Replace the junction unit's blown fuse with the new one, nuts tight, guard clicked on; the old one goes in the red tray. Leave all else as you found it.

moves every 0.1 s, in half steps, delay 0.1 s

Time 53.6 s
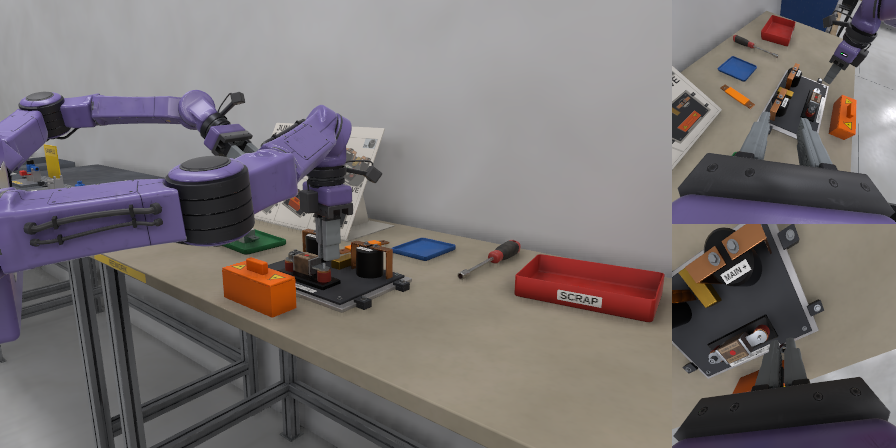C515 R494575475500600500534500406009e462531398 L457544542571558460451499413039e334513561

R516514431498616500500e507482432
R517512433498616500500e503478436
R515512433500616500500e503482440
R515512433500616502500e499484438
R515512433500616502500
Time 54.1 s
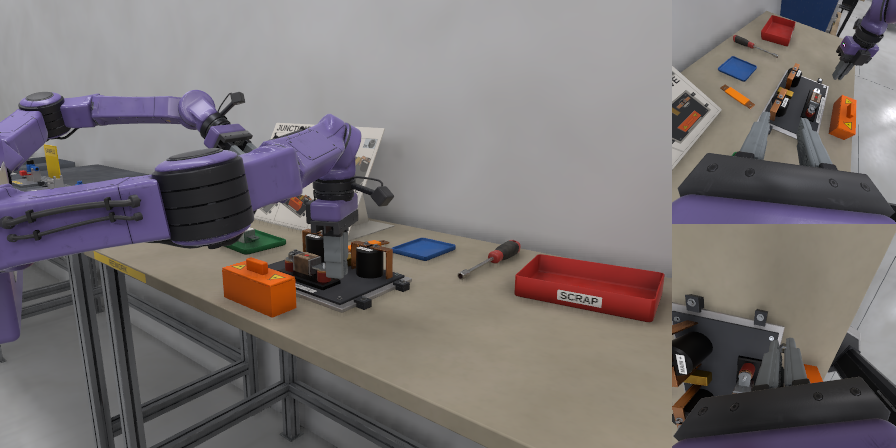C515 R497578461501600500449500414009e463527384 L457545542571558460451499413039e334514561

R517514433500616502500
R517512433500616500500e493482444
R517512433500614500500e493486448
R515512437498606500500e492488456
R513510445498594502500e490486461
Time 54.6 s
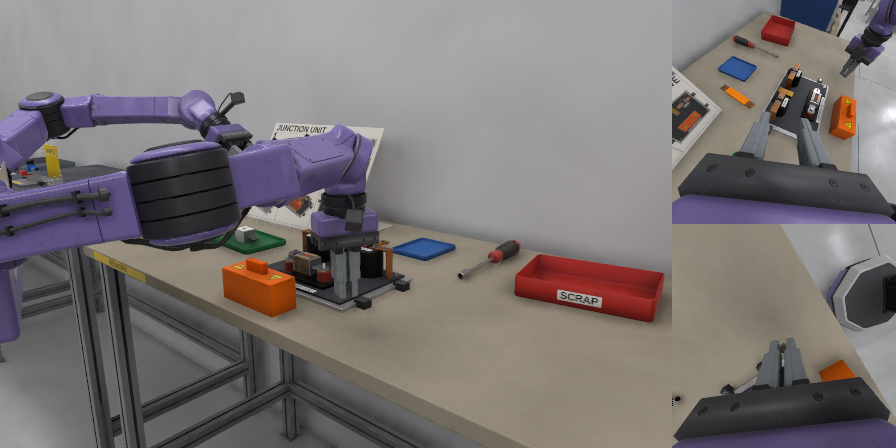C515 R501581446500600500401500484009e461523372 L457544542571558460451499413039e334514561

R508508458500572502500e493492472
R505504472500550500500
R505502486500526500500
hold
hold
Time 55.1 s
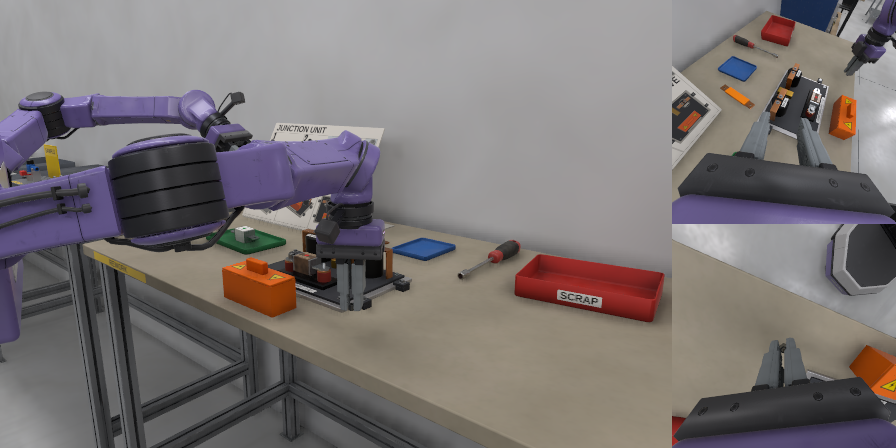C515 R502582440500600500402500520009e460522367 L457544542571558460451499413039e334514561

hold
R498510500
R498522500
R498540498
R500550498
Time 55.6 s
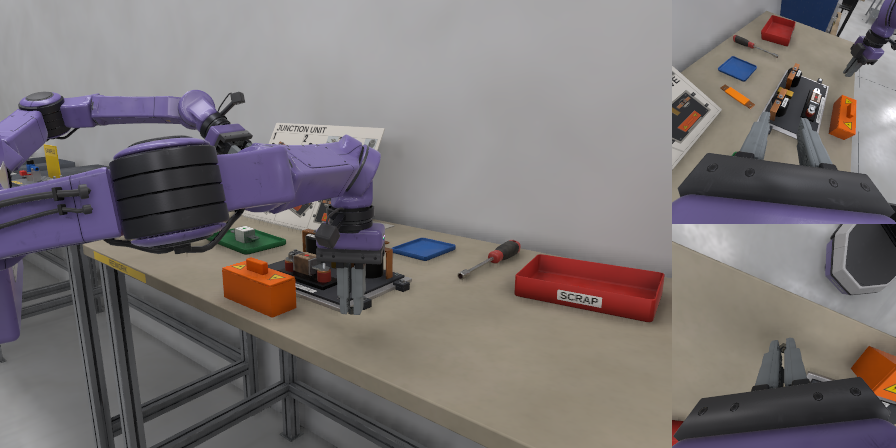C515 R502587440500600500402500520009e461523368 L457544542571558460451499413039e334514561

R502548500
R500538500
R500524500
R498514500
hold
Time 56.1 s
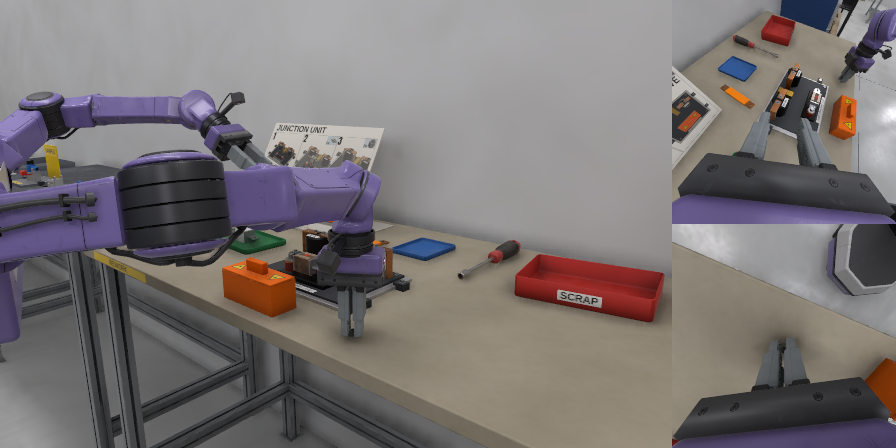C515 R502593440500600500402500520009e461526368 L457544542571558460451499413039e334514561

hold
R500502500500500500513 L503504490504510504482
R500500500 L507512480508522508500
R502492500 L514524463515542517500
R502482500e500498500 L519536449523562523500
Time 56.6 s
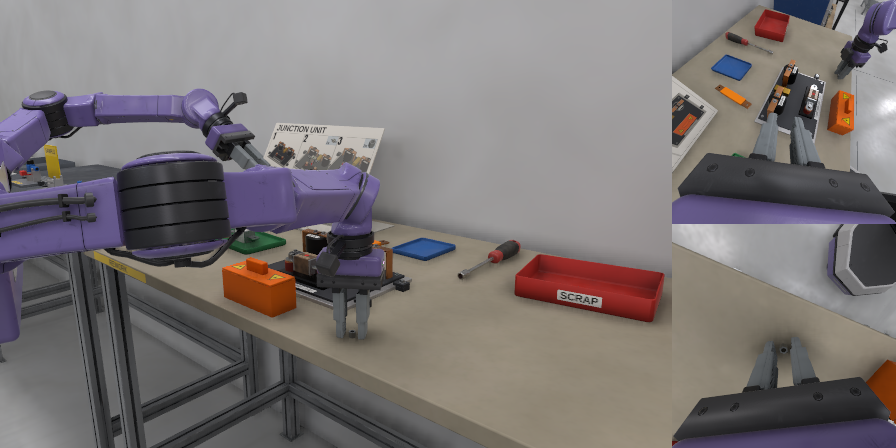C515 R502593440500600500402500520022e461526368 L458546539564562455442501419021e339512560

R504464500498506500500e498492500 L521544433531580528500
R504450498496514502500 L524548427539590530500
R510440501490536505500 L526550425545594526500
R516436501484560509500 L528548429547596518500
R524440503475590515500 L529550433550596511500
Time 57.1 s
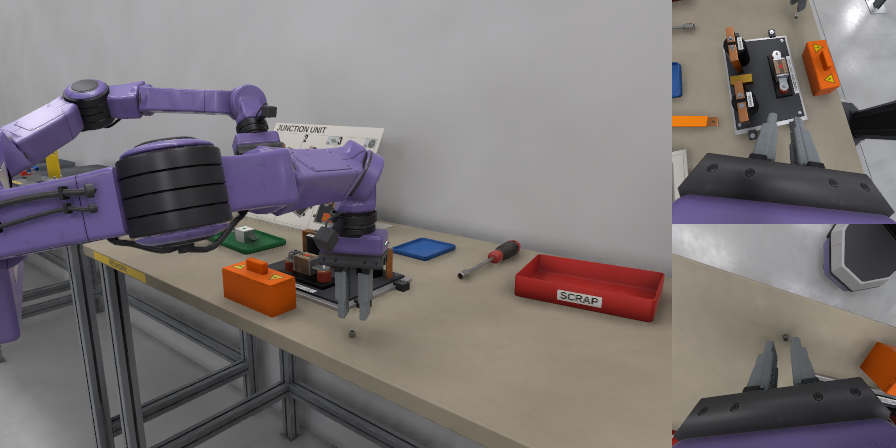C515 R504583440497600495407499538022e461521372 L463557524516585450404501472021e370508546

R526442505471610521500e499464604 L533548440550596505500
R518444505473624529500e497478604 L535548440552596497500
R504444504476628533500e496492586 L539546440551596491500
R490444501484630537500e495496550 L539544444547590484500
R482442505492628540500e497496512 L539536450541582480500
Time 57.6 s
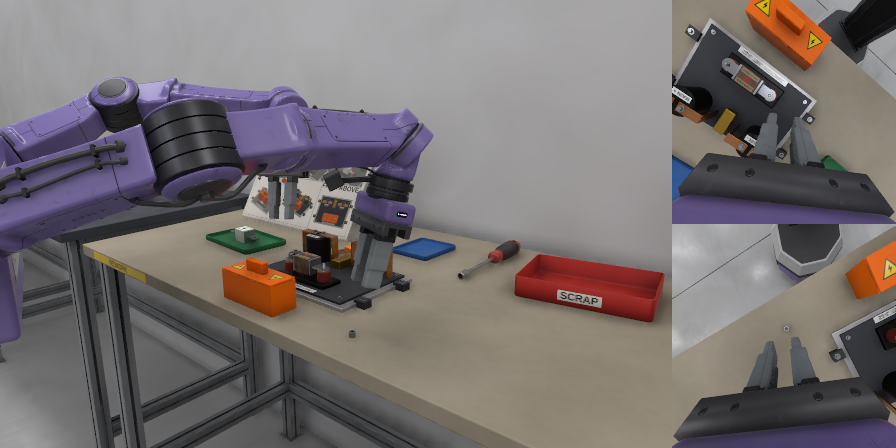C515 R507571441468594492473498596022e460515391 L471567511493599484410501543021e391508524

R487442511500630540500e499494480 L530528463529562481500
R501442522508630540500e502494456 L521518473519542487500
R528442533516630539500 L513510487510522493500
R556442543524630535500 L506504494504510496500
R586442546531630530500
